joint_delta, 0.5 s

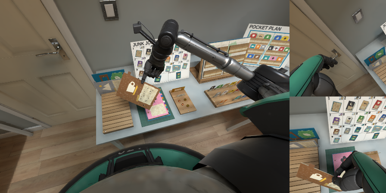R joints 53 48 -52 120 66 -94 101, 405 -96 222, -28 53 -80, 72 -44 -54, 0, tips 15 39 125, 17 51 125, 7 45 63, -10 42 56, -22 41 51. L joints 104 70 -57 115 86 -102 43, 407 274 507, 0 0 -100, -100 0 0, 96, tips 15 12 123, 21 -106 124, 4 -106 125, -13 -107 122, -28 -104 102. Torso joints 357. Base. Head -14 54. Camera 83 -18 577, 54 -14 -83, -25 -97 1

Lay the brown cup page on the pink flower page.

R399608558452629598521500t501510497i502491497m500500500r500500500l501499501 L501499500500500499500500 B500500500
